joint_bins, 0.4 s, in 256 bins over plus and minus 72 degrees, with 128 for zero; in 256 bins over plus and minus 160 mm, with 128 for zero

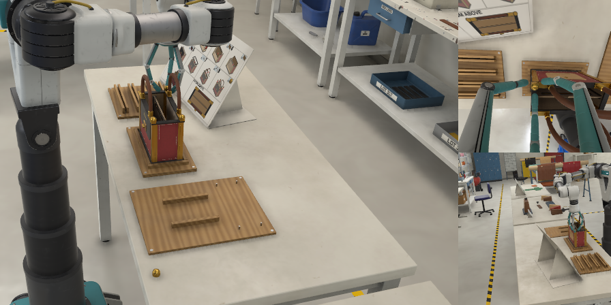R joints 86 -8 -96 72 -90 87 25, 419 219 156, -4 -5 -100, -58 -82 7, 33, tips 0 -23 199, 22 11 199, -19 11 199. Torso joints 481. Base. Camera -138 -1256 909, 41 75 -53, 90 -43 8

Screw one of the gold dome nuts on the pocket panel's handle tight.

127 129 129 128 129 127 78 20 128 137 126 117 122 124 139 121 124 128 128 128 128
